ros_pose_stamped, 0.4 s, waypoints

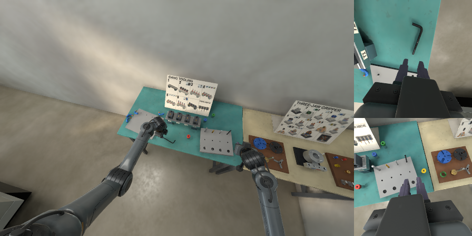R 532 -294 1102, 61 -12 -79, -4 -99 12, 20. L 536 214 942, 5 0 -100, -99 15 -5, 27. Base. Head 15 60. Camera 225 17 1794, 49 13 -86, 26 -97 0
right_pose: {position: {x: 0.5319, y: -0.2935, z: 1.1019}, orientation: {x: 0.945, y: 0.000, z: 0.321, w: 0.061}}
right_gripper: {position: 0.0200}
left_pose: {position: {x: 0.5357, y: 0.2140, z: 0.9420}, orientation: {x: -0.651, y: 0.758, z: -0.018, w: 0.021}}
left_gripper: {position: 0.0275}
base: {forward: 0.0000, left: 0.0000, turn_left: 0.000}
head: {pan: 0.260, tilt: 1.039}

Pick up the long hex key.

right_pose: {position: {x: 0.5320, y: -0.2936, z: 1.1020}, orientation: {x: 0.945, y: 0.000, z: 0.321, w: 0.061}}
left_pose: {position: {x: 0.5358, y: 0.2075, z: 0.9181}, orientation: {x: -0.601, y: 0.800, z: -0.001, w: 0.001}}
base: {forward: 0.0000, left: 0.0002, turn_left: 0.000}
